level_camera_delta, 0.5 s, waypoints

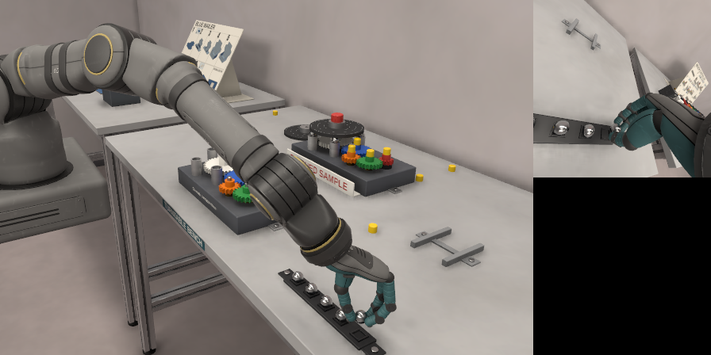R 127 416 508, 1 100 0, 100 -1 -3, 11, tips 12 26 105, 18 52 105, 3 48 105. Base. Camera 457, 0 40 92, 100 0 0

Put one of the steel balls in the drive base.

R482416535500499500489t500508498i499492498m500498499 B500500500
